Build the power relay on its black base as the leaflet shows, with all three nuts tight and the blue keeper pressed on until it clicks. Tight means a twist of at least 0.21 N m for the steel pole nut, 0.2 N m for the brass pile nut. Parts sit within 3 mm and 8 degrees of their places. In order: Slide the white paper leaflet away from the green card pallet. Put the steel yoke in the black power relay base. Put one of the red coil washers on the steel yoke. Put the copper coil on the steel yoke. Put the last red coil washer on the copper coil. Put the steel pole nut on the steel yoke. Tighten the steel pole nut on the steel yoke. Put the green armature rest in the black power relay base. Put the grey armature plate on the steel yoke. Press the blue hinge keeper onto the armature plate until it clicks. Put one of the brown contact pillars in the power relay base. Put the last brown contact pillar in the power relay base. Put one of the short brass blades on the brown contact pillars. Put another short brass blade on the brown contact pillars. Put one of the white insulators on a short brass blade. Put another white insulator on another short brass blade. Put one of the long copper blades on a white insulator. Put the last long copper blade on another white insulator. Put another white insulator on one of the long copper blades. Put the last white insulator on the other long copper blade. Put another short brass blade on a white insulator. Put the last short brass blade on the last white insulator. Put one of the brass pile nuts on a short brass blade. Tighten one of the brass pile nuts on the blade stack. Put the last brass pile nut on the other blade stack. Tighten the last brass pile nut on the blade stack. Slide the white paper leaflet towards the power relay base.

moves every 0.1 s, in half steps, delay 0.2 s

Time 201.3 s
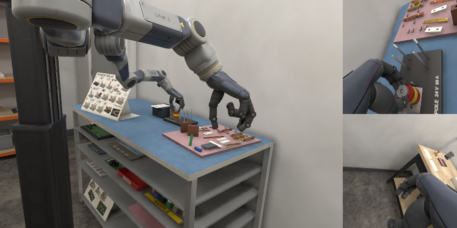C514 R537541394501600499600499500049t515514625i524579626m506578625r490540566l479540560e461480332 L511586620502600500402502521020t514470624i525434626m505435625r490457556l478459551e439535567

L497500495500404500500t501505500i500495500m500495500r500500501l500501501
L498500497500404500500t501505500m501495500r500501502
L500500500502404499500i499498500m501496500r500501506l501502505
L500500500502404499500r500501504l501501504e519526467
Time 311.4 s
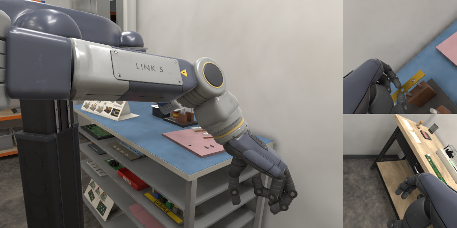C514 R540562344500600499598499480049t515514625i524579626m506578625r490540566l479540560e453501299 L529579611510599508416513447004t518467607i518441609m506455563r489457556l478458551e498555524

L499504501
hold
L497502500
L496500499
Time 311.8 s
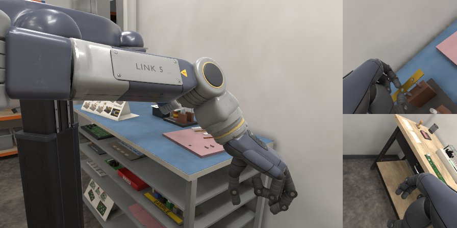C514 R540562344500600499598499480049t515514625i524579626m506578625r490540566l479540560e453501299 L529581612510599508416513447004t518467607i518441608m506455563r489457556l478458551e498555524

L494498497
L496498496
L497500497
L499504499
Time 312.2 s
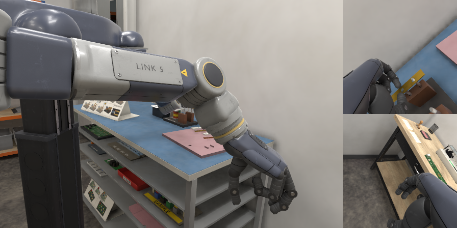C514 R540562344500600499598499480049t515514625i524579626m506578625r490540566l479540560e453501299 L528581612510599508416513447004t518467607i518441609m506455563r489457556l478458551e498556524

L497506500
L497508500
L497508497
L497508497
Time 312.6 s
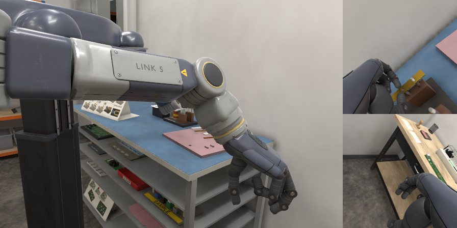C514 R540562344500600499598499480049t515514625i524579626m506578625r490540566l479540560e453501299 L529582612510599508416513447004t518467607i518441609m506455563r489457556l478458551e498556523

L497508497
L496510499
L496510499
L496508499
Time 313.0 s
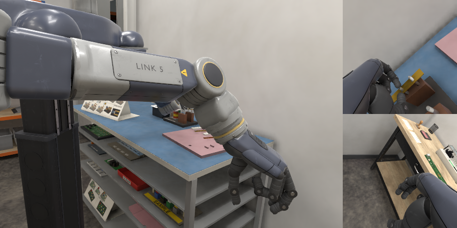C514 R540562344500600499598499480049t515514625i524579626m506578625r490540566l479540560e453501299 L529584612510599508416513447004t518467607i518441609m506455563r489457556l478458551e497557523

L497508497
L497508497
L497508497
L496506499t500491496i503512492
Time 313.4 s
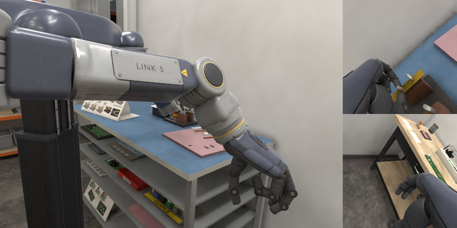C514 R540562344500600499598499480049t515514625i524579626m506578625r490540566l479540560e453501299 L529587612510599508416513447004t518467607i518441609m506455563r489457556l478458551e497557523

hold
hold
L497498497
L497496497
